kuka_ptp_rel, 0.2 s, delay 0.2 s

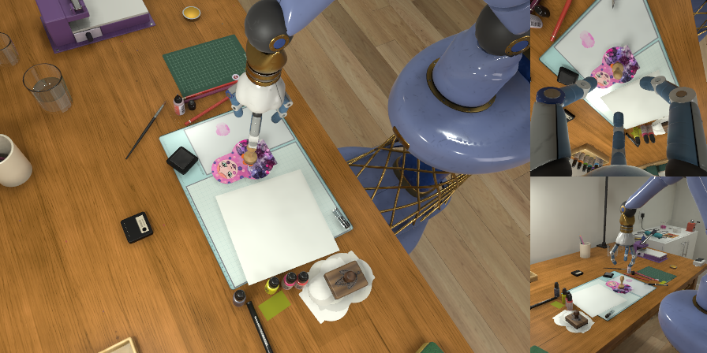R joints 21 33 12 99 -9 49 -120, 529 -97 154, 0 0 -100, -43 90 0, 70, tips 0 -43 147, 37 21 147, -37 21 147. Torso joints 530. Camera 787 286 831, -29 -35 -89, -88 46 10

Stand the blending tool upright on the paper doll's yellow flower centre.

END
